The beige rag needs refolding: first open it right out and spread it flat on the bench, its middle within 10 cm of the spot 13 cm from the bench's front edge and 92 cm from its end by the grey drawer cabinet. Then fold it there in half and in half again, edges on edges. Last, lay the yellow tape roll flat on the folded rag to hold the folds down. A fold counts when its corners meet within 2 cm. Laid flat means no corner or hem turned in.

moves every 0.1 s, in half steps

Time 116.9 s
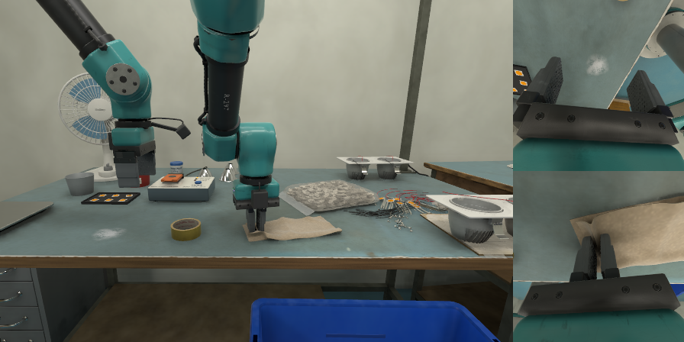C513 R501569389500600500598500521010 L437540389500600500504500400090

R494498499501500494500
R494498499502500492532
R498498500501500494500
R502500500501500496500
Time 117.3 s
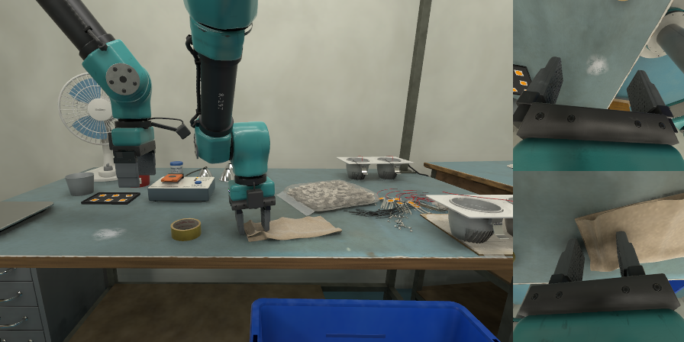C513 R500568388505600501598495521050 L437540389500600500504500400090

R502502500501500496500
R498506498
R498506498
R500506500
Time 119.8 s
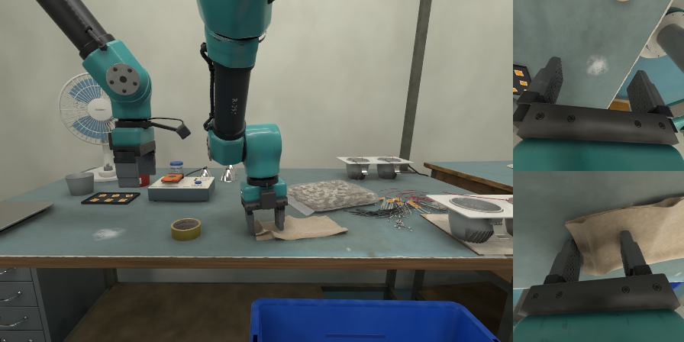C513 R507569390507600501597493521055 L437540389500600500504500400090

R508494502
R508494502
R506494501
R506492501
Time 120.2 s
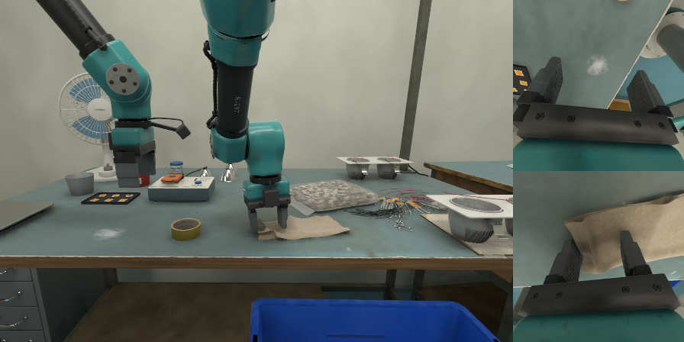C513 R508568390507600501597493521055 L437540389500600500504500400090

R508492502
R508494502
R505496503
hold
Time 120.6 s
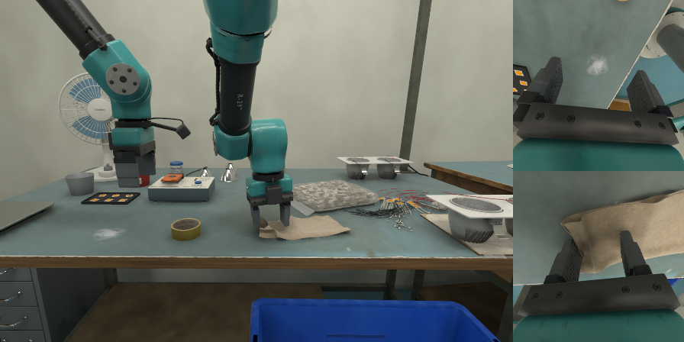C513 R510567390507600501597493521055 L437540389500600500504500400090

R500498500
hold
R500500500
hold
R502498500
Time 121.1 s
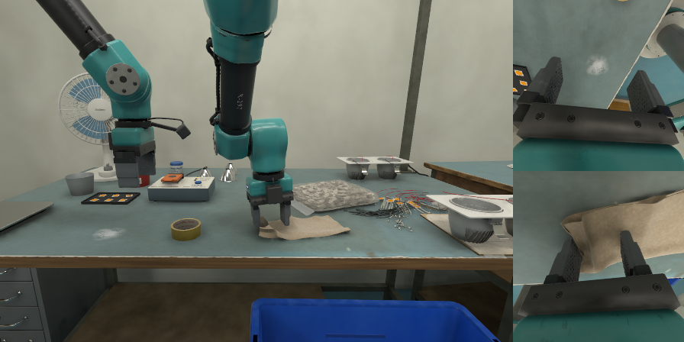C513 R510567391507600501597493521055 L437540389500600500504500400090

R506496501
R508494502
R508494502
R508492502
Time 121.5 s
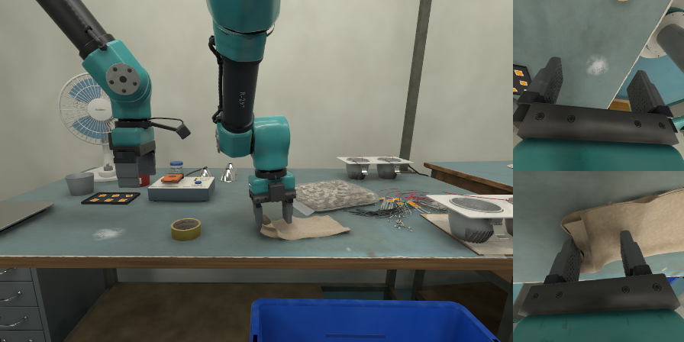C513 R511566391507600501597493521055 L437540389500600500504500400090

R508494502
R508494502
R508496502
R506496501
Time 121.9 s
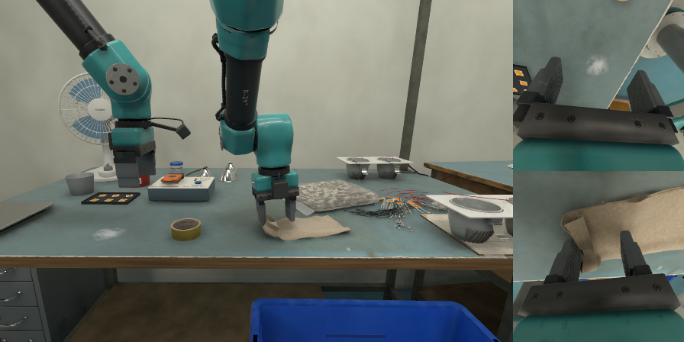C513 R513564391507600501597493521055 L437540389500600500504500400090

R504496501
hold
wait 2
R498500500
R494500501
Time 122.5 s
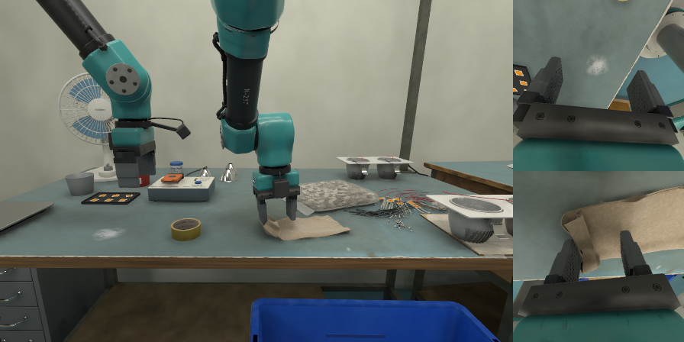C513 R513564391507600501597493521055 L437540389500600500504500400090

R490500500
R488502500
R490504500499500504500
R492506500498500508500
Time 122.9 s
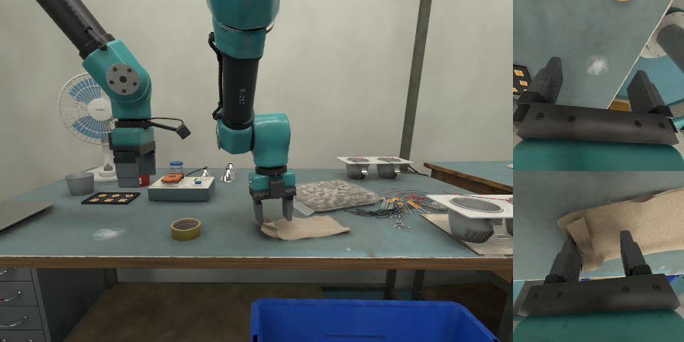C513 R511564391506600501598494521055 L437540389500600500504500400090

hold
R498502500
hold
hold
R494500499
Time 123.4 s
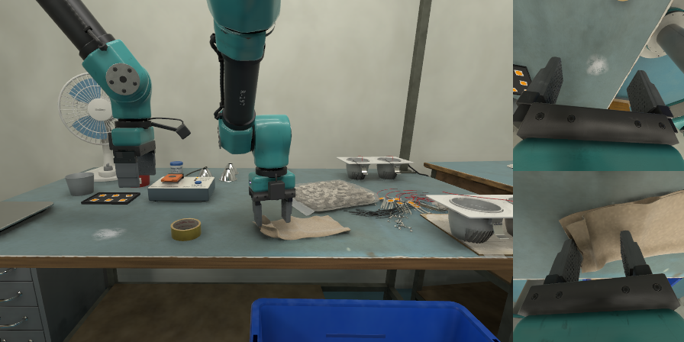C513 R510565391504600501598496521055 L437540389500600500504500400090

R491502496
R489502496
R487504495
R486506497501500496500
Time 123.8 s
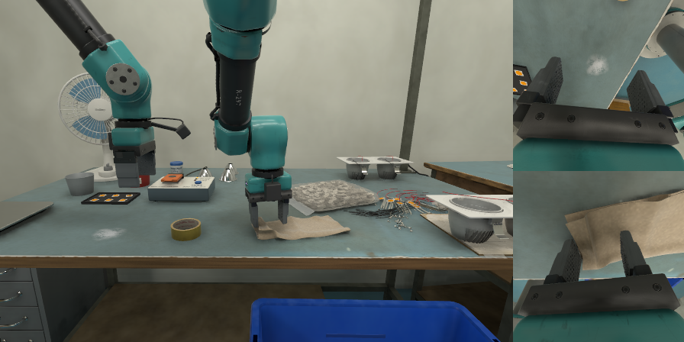C513 R508565390504600501598496522055 L437540389500600500504500400090

R489508496501500494500
R493512496501500496500
R498514498
R500516498
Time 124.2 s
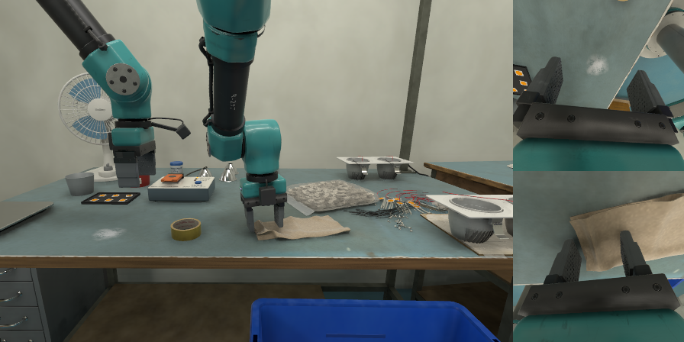C513 R506568390507600501597493522055 L437540389500600500504500400090

R500512500
R500508500
hold
hold
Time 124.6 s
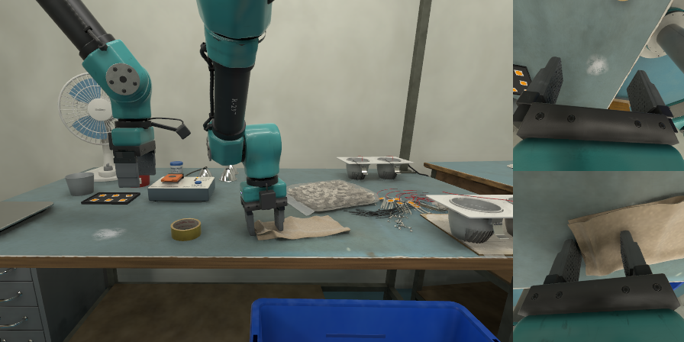C513 R506569390506600501597493521055 L437540389500600500504500400090

hold
R502502500
R506502501
R508502502
R510502502
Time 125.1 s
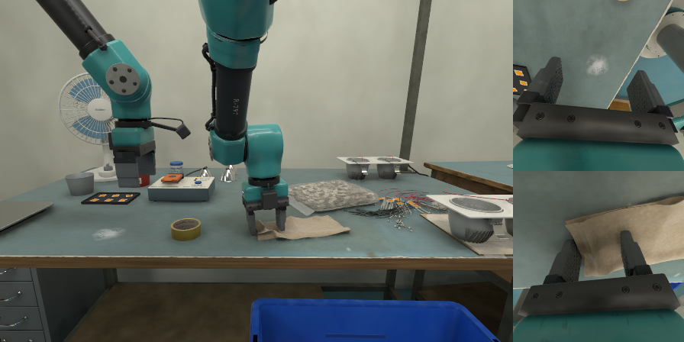C513 R507570390506600501597494522056 L437540389500600500504500400090

R507502504500500498497
R507502504500500498490
R507500504500500498497
R508498502500500498507
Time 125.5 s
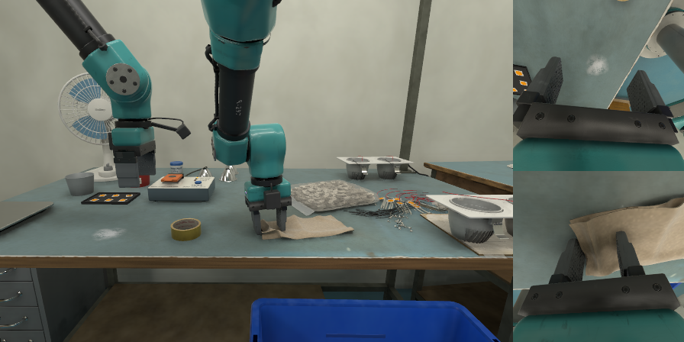C513 R509570390507600501597493522046 L437540389500600500504500400090

R506496501
R506492501501500496500
R506492501501500494500
R506492501501500494500
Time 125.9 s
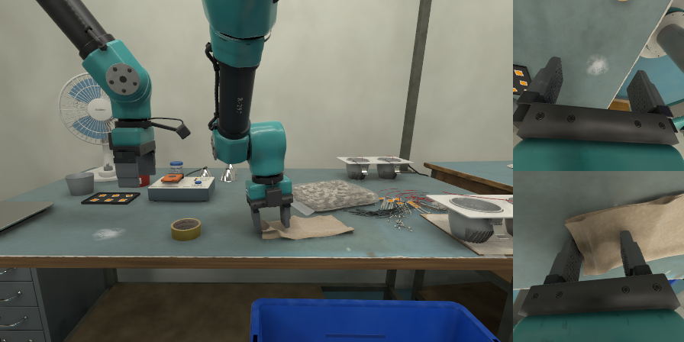C513 R510568391510600502597490522055 L437540389500600500504500400090

R508490502502500492500
R508488502502500490500
R508490502502500490500
R508490502504500491500
